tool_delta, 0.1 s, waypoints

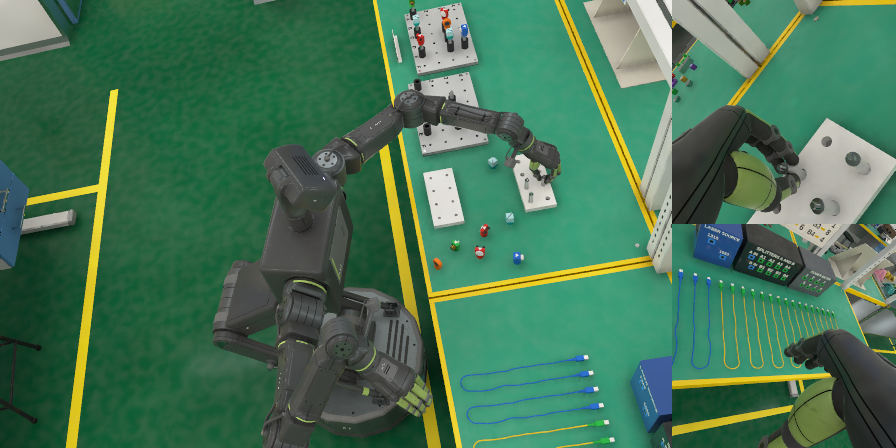R -126 1419 494, 0 100 0, 88 0 -48, 96, tips 15 -12 123, 21 106 124, 4 106 125, -13 107 122, -28 104 102. L 295 1699 1193, 0 100 0, -96 0 29, 5, tips 15 -37 124, 23 -57 125, 6 -57 126, -10 -40 60, -21 -40 54. Camera 1750, -16 83 54, 98 19 0

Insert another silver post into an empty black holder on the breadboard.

R500500500500500500500 L499500495501500502495t501493498i499503498m500503499r500499499l500500499
